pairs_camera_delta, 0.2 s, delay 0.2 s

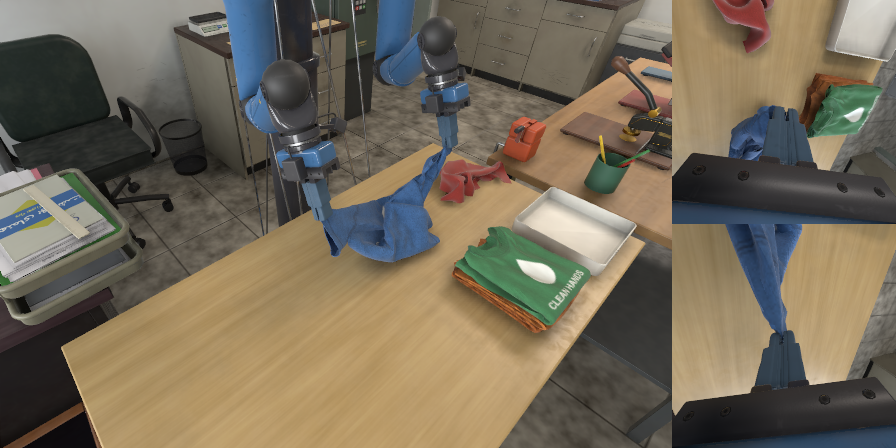R -25 -22 698, 25 88 41, 79 6 -61, 3. L 262 -190 887, 24 88 41, 62 18 -77, 3. Base. Camera 650, 0 -75 -66

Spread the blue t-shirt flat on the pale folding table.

R: position x=+1 y=-32 z=-29 rotation rx=-0.1 ry=+0.0 rz=+0.0 grip=+1 | L: position x=+0 y=-33 z=-28 rotation rx=-0.1 ry=+0.0 rz=-0.1 grip=-3 | base forward=+0 left=+0 turn_left=+0.0
